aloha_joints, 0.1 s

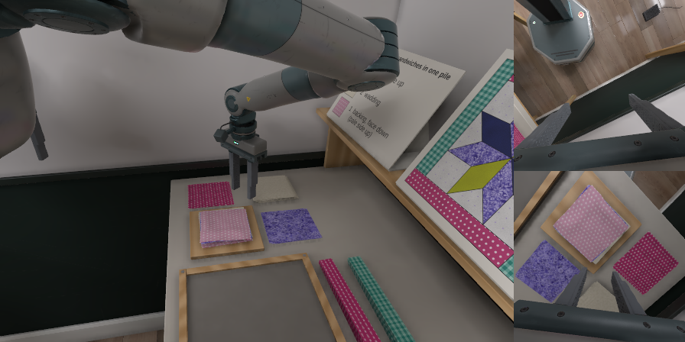R joints 67 46 -101 97 -111 65 -86, 555 -285 71, 0 0 -100, 59 81 0, 53. L joints 26 43 -34 128 56 -115 55, 443 276 194, 0 0 -100, 0 100 0, 128. Torso joints 857. Base. Camera -222 -438 598, 85 13 -51, 15 -99 1
[0.448, 0.745, -0.591, 2.232, 0.969, -2.005, 0.954, 1.00, 1.174, 0.800, -1.769, 1.699, -1.939, 1.137, -1.505, 0.42, 0.857, 0.000, 0.000, 0.000]

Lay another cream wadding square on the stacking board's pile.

[0.448, 0.745, -0.591, 2.232, 0.970, -2.005, 0.954, 1.00, 1.163, 0.796, -1.729, 1.576, -1.886, 1.128, -1.417, 0.42, 0.857, 0.000, 0.000, 0.000]
